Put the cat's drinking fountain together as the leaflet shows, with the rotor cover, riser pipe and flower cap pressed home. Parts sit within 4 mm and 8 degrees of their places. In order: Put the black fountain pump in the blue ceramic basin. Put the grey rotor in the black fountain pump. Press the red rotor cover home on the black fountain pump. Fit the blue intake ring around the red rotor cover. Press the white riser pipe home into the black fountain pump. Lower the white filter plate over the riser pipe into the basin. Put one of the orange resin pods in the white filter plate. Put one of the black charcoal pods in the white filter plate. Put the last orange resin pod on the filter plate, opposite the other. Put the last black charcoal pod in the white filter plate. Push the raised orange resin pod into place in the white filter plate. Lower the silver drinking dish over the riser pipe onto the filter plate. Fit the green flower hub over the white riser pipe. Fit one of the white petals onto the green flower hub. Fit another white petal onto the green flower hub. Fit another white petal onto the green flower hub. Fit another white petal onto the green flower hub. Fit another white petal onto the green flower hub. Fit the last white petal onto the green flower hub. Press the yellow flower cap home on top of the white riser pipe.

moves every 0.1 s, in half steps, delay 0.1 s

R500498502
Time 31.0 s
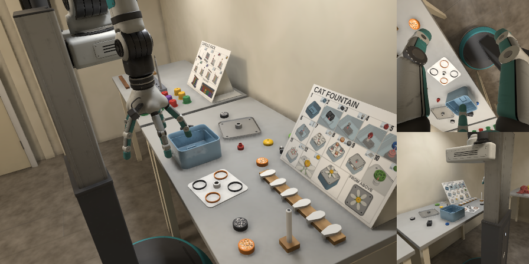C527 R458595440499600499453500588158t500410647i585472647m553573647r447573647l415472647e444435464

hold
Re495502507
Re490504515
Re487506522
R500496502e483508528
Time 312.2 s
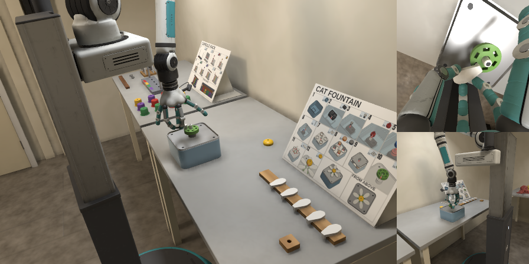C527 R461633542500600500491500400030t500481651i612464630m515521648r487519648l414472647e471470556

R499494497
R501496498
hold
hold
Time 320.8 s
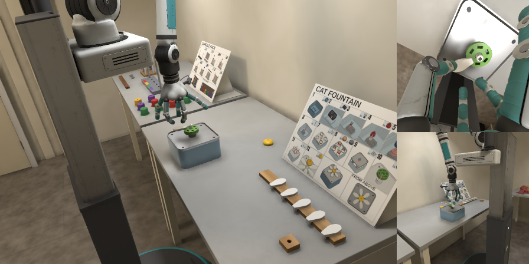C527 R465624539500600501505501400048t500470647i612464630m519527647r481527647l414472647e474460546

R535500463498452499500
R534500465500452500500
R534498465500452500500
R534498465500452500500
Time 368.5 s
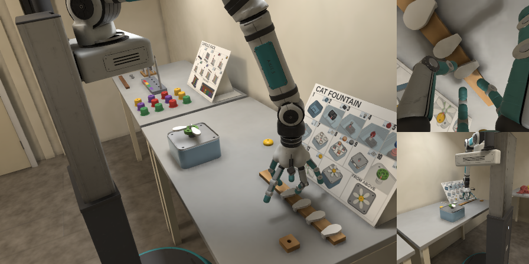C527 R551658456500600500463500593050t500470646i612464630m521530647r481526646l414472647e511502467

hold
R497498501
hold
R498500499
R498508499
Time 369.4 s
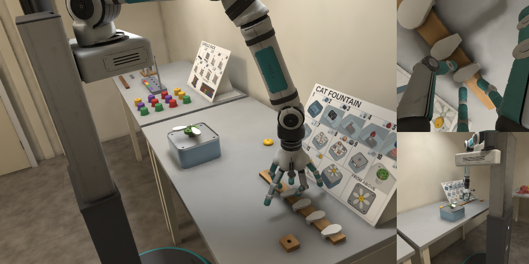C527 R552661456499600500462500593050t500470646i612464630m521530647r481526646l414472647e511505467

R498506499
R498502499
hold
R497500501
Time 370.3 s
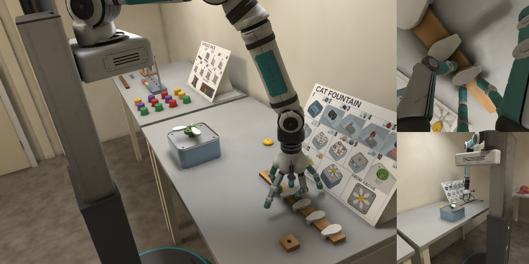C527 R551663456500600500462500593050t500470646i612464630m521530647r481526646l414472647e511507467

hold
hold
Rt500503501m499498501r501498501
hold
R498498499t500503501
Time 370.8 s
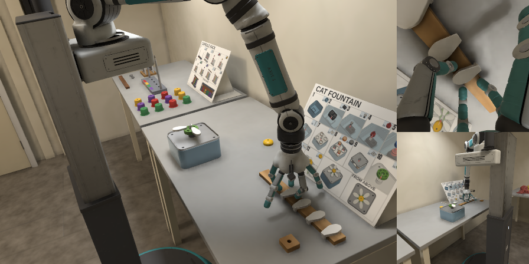C527 R551663456500600500462500593047t500472647i612464630m521529647r481525647l414472647e511507467

Rt500503501m499498501r501498501
Rt500503501r501498501
Rt500503501m499498501
Rt500503500r502498500
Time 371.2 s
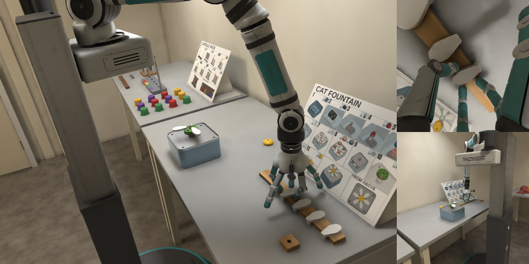C527 R551663456500600500462500593042t500475648i612464630m520527648r482523648l414472647e511507467

Rt500503500m499498500
Rt500503500m499498500
Rt500504500r501498501
Rt500505499m499498500r501498500
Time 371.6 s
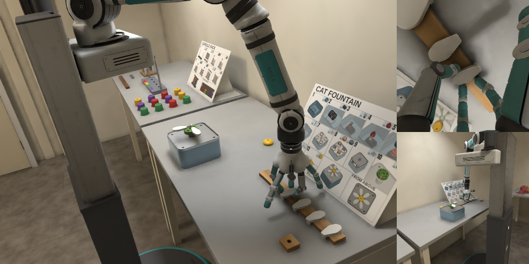C527 R551663456500600500462500593037t500479649i612464630m519526649r484522648l414472647e511507467

Rt500506499m498498501r502498500
Rt500505498m499499500r502497499
Rt500507497
Rt500508496
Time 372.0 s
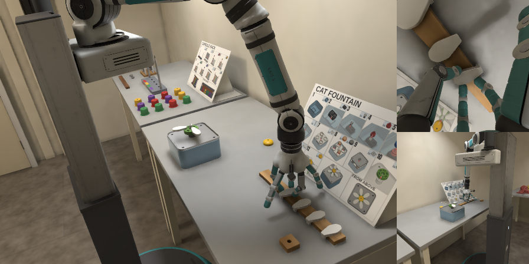C527 R551662456499600500462500593033t500483648i612464630m518525649r485521649l414472647e511507467

Rt500508496m499499500
Rt500508496
hold
hold
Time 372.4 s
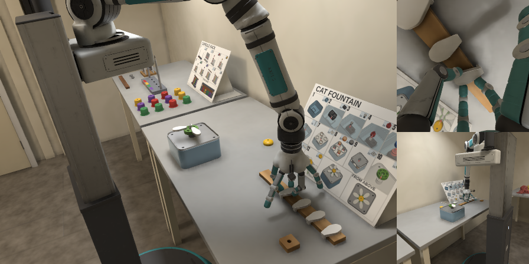C527 R551662456499600500462500593033t500485647i612464630m518526649r485523649l414472647e511507467

hold
hold
R497496501
R497494501
R497488501t500500501
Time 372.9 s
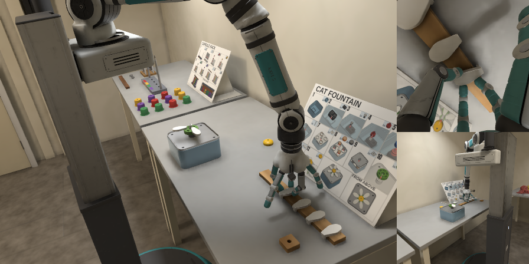C527 R551662456499600500462500593033t500486646i612464630m518527650r485523649l414472647e511506467

R498482499t500499501
R500478500
R498478499
R498478499t500503498
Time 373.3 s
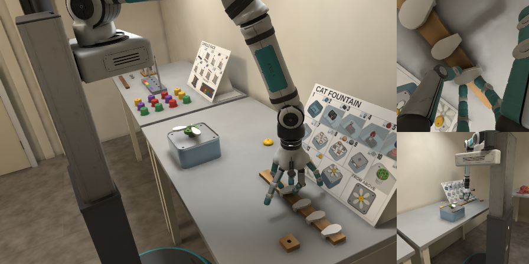C527 R551659456500600500462500593034t500484648i612464630m518526650r485522649l414472647e511504467

R497482501t500505497
hold
hold
hold
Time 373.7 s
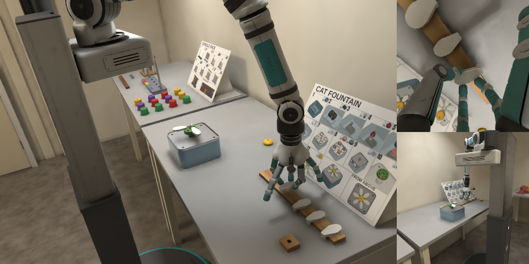C527 R551656456500600500462500593033t500484647i612464630m518526650r485522649l414472647e511500467

R489480509
R478462522
R464446539501502498500
R449442553500504500500
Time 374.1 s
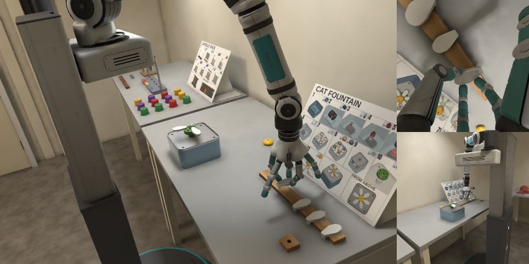C527 R550652458500600500462500593033t500485647i612464630m518526650r485522649l414472647e511496468

R443450566500506500500
R438462575500508500500
R437466576500508500500
R438468575501508503500
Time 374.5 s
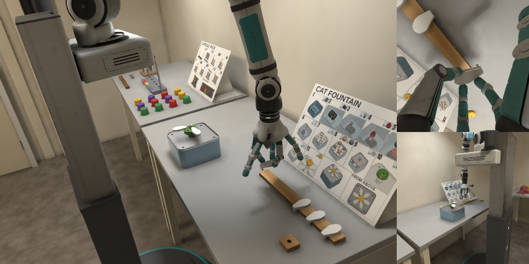C527 R538642472501600500466500594033t500485647i612464630m518526650r485522649l414472647e509482477

R436468574501508503500
R436468576500508500500
R437468576500508500500
R439472573502508501500
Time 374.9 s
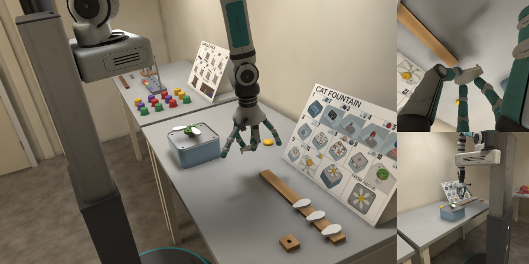C527 R525635489500600500472500596033t500485647i612464630m518526650r485522649l414472647e506472489

R449480559503508499500
R463486543501506498500
R470490534501506498500
R471490533503506499500
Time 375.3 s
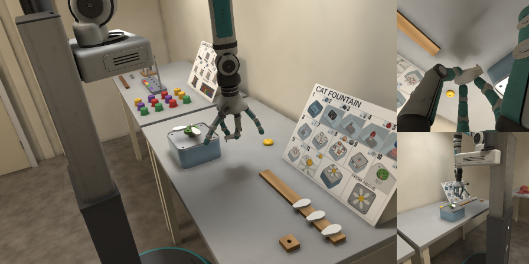C527 R513630503501600500478500598033t500485647i612464630m518526650r485522649l414472647e502466502

R461486544503506497500
R447482561503508497500
R444486564505508497500
R454492552510506501500
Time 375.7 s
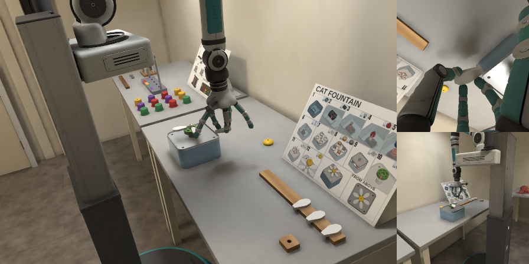C527 R504627514504600501484499599033t500485647i612464630m518526650r485522649l414472647e497463514

R464496541513504504500
R467496536513504506500
R463500543517504507500
R459502550520504509500
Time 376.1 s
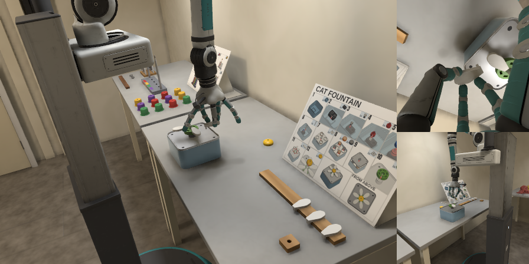C527 R496626525501600510487491599033t500485647i612464630m518526650r485522649l414472647e495462519

R459504550522504511500
R467508536520504511500
R478512522518504510500
R487514513514504509500
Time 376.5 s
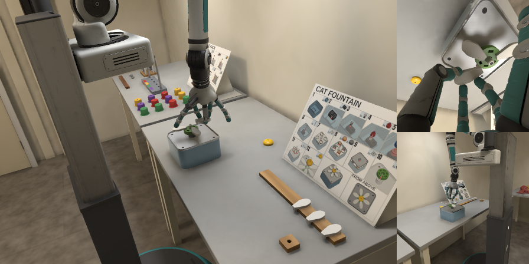C527 R488628535495597524491476597033t500485647i612464630m518526650r485522649l414472647e496466521

R493512508513502506500
R494508504510502503500
R495508503508502502500
R496508501
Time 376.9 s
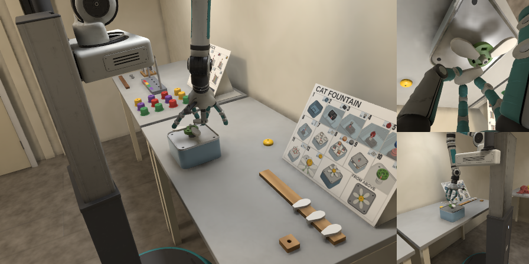C527 R486630537491595531494469595033t500485647i612464630m518526650r485522649l414472647e499469520

R498508499
hold
hold
hold
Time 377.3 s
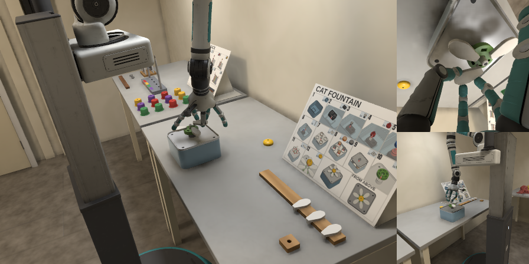C527 R486632538491594533495467594033t500485647i612464630m518526650r485522649l414472647e500472520

hold
hold
R499500496
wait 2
R502502494
R502506492
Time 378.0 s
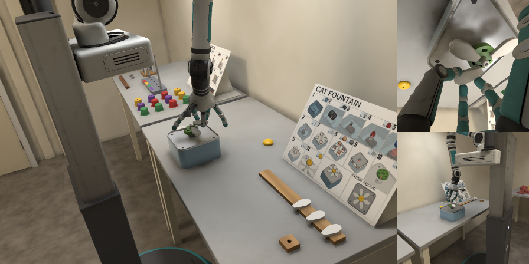C527 R486632537491594533495467594033t500485647i612464630m518526650r485522649l414472647e500472520

R502508494
R501506496
R501504496
R501502496
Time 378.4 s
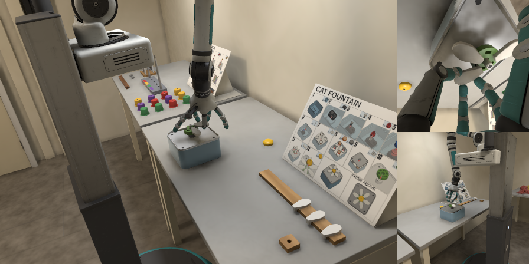C527 R487634536491594533495467594033t500485647i612464630m518526650r485522649l414472647e502474519

R500502494
R501502492500502500500
R499502496
R499504497
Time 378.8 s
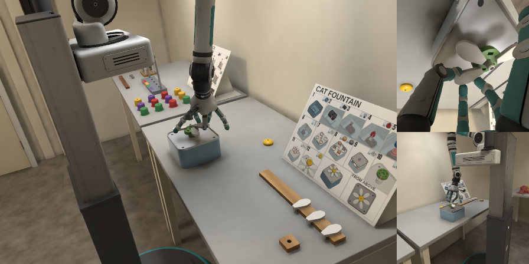C527 R487635536491594533496467594033t500485647i612464630m518526650r485522649l414472647e502474518

hold
hold
Rt500502500
Rt500503500
